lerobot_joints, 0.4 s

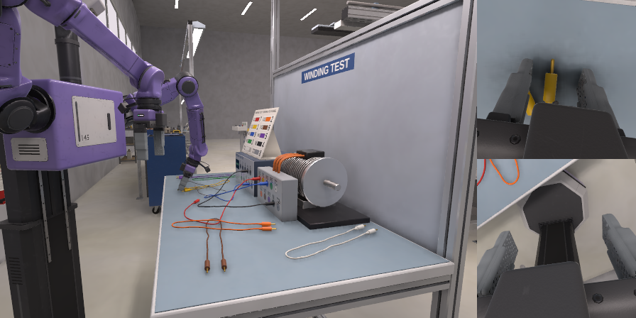R joints 151 25 49 126 -25 -71 88, 350 -77 259, 0 0 -100, 0 -100 0, 94. L joints 122 16 -37 114 35 -43 148, 231 469 20, -41 -12 -90, -29 96 0, 50. Torso joints 769. Base. Camera 708 -796 351, -14 98 -14, 99 14 -1
{"right_j1.pos": 151.3, "right_j2.pos": 25.3, "right_j3.pos": 49.5, "right_j4.pos": 126.3, "right_j5.pos": -24.6, "right_j6.pos": -71.2, "right_j7.pos": 87.6, "right_grip.pos": 100, "left_j1.pos": 121.7, "left_j2.pos": 16.0, "left_j3.pos": -36.6, "left_j4.pos": 113.9, "left_j5.pos": 34.9, "left_j6.pos": -43.1, "left_j7.pos": 147.8, "left_grip.pos": 53, "t1.pos": 768.8, "forward.pos": 0.0, "left.pos": 0.0, "turn_left.pos": 0.0}

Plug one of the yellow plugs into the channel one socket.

{"right_j1.pos": 151.3, "right_j2.pos": 25.2, "right_j3.pos": 49.5, "right_j4.pos": 126.2, "right_j5.pos": -24.6, "right_j6.pos": -71.2, "right_j7.pos": 87.5, "right_grip.pos": 100, "left_j1.pos": 121.3, "left_j2.pos": 16.0, "left_j3.pos": -36.4, "left_j4.pos": 112.6, "left_j5.pos": 35.7, "left_j6.pos": -44.7, "left_j7.pos": 149.6, "left_grip.pos": 53, "t1.pos": 768.9, "forward.pos": 0.0, "left.pos": 0.0, "turn_left.pos": 0.0}
